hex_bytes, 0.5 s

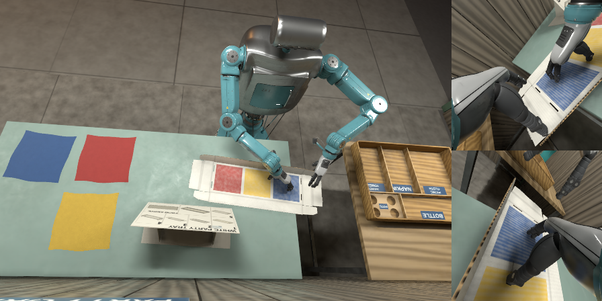R 452 1262 410, -1 100 -7, 90 -2 -43, 96, tips 15 -11 122, 21 106 124, 4 106 125. L 600 1158 429, 0 100 -2, 28 2 96, 96, tips 15 12 123, 21 -106 124, 4 -107 125. Base. Camera 2076, 11 90 42, 99 -13 0

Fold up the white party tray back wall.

80080080080080080018F8008008008008008007F87F480C7014BA875877803741000800800800800800800800800800800800800
